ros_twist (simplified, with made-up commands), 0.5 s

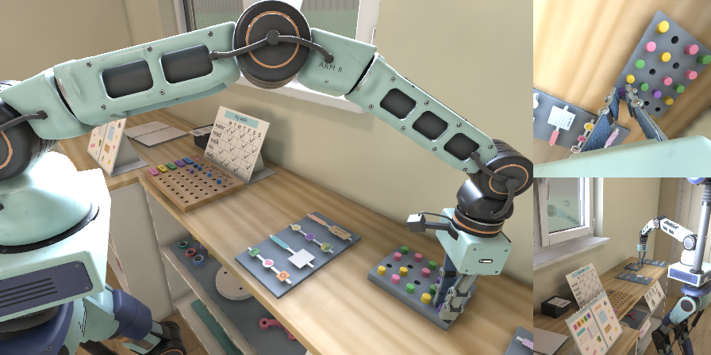R 645 -250 802, 1 0 -100, 46 89 0, 14. Base. Camera 204 -481 1281, 33 82 -48, 92 -38 -2

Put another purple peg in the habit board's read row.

twist: {linear: {x: 0.000, y: 0.000, z: 0.071}, angular: {x: 0.00, y: 0.00, z: 0.00}}
gripper: {position: 0.008}
cmd_vel: {linear: {x: 0.000, y: 0.000}, angular: {z: 0.000}}
